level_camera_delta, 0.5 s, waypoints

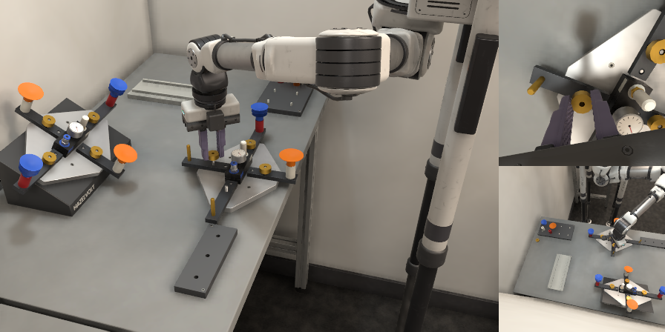R -83 659 1028, 0 100 0, 94 0 33, 23. Base. Camera 1573, 0 56 83, 100 1 0

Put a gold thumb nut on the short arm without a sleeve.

R500507500500500500477 B500500500
